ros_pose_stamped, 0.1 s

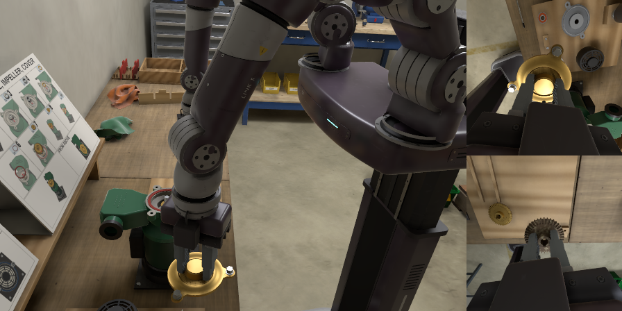R 382 -285 154, -1 0 -100, 0 -100 0, 21. L 457 266 258, -1 0 -100, 86 -52 -1, 33. Base. Camera 531 716 732, -23 -83 -50, -97 23 6
right_pose: {position: {x: 0.3816, y: -0.2850, z: 0.1545}, orientation: {x: -1.000, y: 0.001, z: 0.003, w: 0.002}}
right_gripper: {position: 0.0208}
left_pose: {position: {x: 0.4575, y: 0.2659, z: 0.2579}, orientation: {x: -0.871, y: -0.491, z: 0.004, w: 0.001}}
left_gripper: {position: 0.0332}
base: {forward: 0.0000, left: 0.0000, turn_left: 0.000}

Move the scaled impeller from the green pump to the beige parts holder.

right_pose: {position: {x: 0.3758, y: -0.3022, z: 0.1032}, orientation: {x: -1.000, y: 0.001, z: 0.000, w: 0.000}}
right_gripper: {position: 0.0000}
left_pose: {position: {x: 0.4576, y: 0.2657, z: 0.2587}, orientation: {x: -0.871, y: -0.491, z: 0.004, w: 0.001}}
left_gripper: {position: 0.0230}
base: {forward: 0.0000, left: -0.0001, turn_left: 0.000}
